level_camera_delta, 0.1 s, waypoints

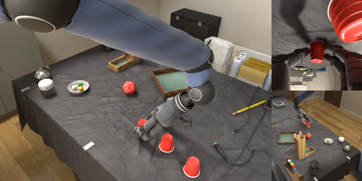R 29 592 580, -58 77 25, -40 0 -91, 37, tips 0 -30 177, 15 31 178, -15 29 178. Camera 623, 0 60 80, 100 1 0

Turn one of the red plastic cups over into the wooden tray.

R499487501494498486499t500500500i500498500m500500500
